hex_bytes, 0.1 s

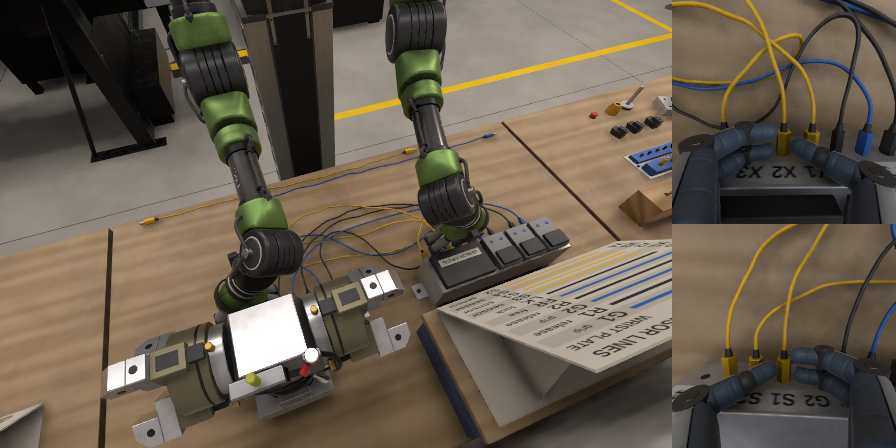R -180 648 208, -6 100 4, 90 3 44, 13, tips 0 -15 128, 12 15 131, -12 16 132. L 255 648 360, 2 100 5, 96 -4 28, 12, tips 0 14 127, 12 -14 131, -12 -16 132. Base. Camera 691, -1 84 55, 100 1 0

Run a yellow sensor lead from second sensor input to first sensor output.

8818227BC7F87ED898D4D80080080080080080080080080087F8727C2807802770D5780080D80E800800800800800800800800800
